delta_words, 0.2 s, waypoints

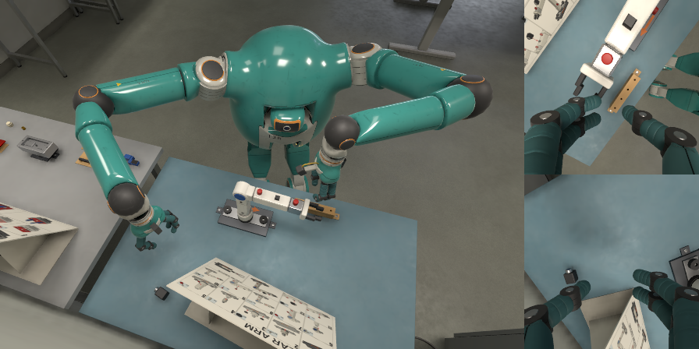R -301 781 274, 1 100 0, 62 0 78, 50, tips 0 -34 145, 12 33 147, -12 33 147. L 146 696 380, -7 100 -2, -22 1 97, 24, tips 0 21 145, 12 -20 147, -12 -20 146. Base. Camera 967, -1 85 52, 100 1 0

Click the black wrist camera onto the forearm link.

R left 16 down 60 near 73 ccw 4 open 1t500500500i500500500m500500500 L right 96 up 9 away 33 tipaway 0 close 1t500501500i500500500m500499500 B500500500
